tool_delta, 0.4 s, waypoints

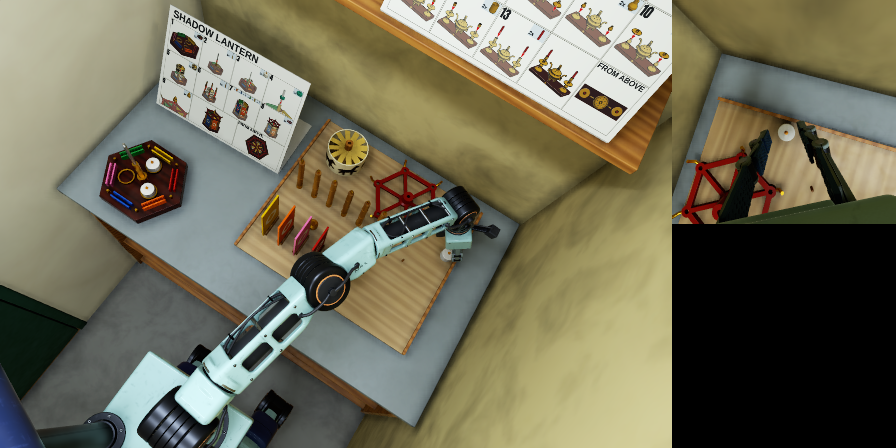R 466 1225 391, 31 95 -2, -2 -2 -100, 47. Base. Camera 1321, 11 93 34, 99 -12 0

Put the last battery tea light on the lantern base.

R486500549500502502500 B500500500
